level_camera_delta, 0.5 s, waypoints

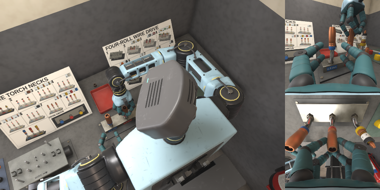R -96 905 436, 13 97 -23, 87 0 49, 19, tips 19 -18 130, 19 17 130, -19 5 130, -19 -5 130. L -174 959 336, -11 -22 97, 99 0 11, 42, tips 19 29 131, 19 -30 132, -19 -29 131, -19 29 131. Base. Camera 1079, -2 86 50, 100 2 0

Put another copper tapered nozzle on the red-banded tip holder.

R500499500500500500528t500484500i500515500m500523500r500477501 L500500500500500500499t500500500i500500500m500500500r500500500 B500500500
